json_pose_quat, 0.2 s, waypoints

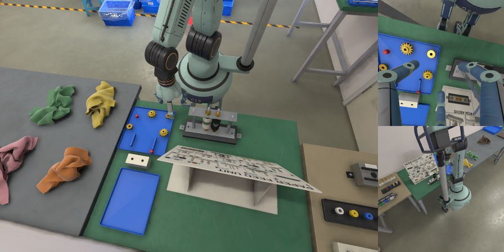R 227 -88 885, 0 1 -100, 31 95 1, 85, tips 0 -57 147, 41 23 146, -41 24 146. Base. Camera 626 71 1484, -47 -11 -88, -18 98 -3
{"arm": {"position": [0.227, -0.088, 0.885], "rotation": [0.003, -0.157, -0.987, -0.006], "gripper": 0.085, "thumb": [0.000, -0.057, 0.147], "index": [0.041, 0.023, 0.146], "middle": [-0.041, 0.024, 0.146]}, "base": [0.000, 0.000, 0.000]}

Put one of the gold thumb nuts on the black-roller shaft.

{"arm": {"position": [0.218, -0.117, 0.846], "rotation": [0.002, -0.132, -0.991, 0.000], "gripper": 0.066, "thumb": [0.000, -0.048, 0.147], "index": [0.031, 0.017, 0.136], "middle": [-0.031, 0.018, 0.136]}}
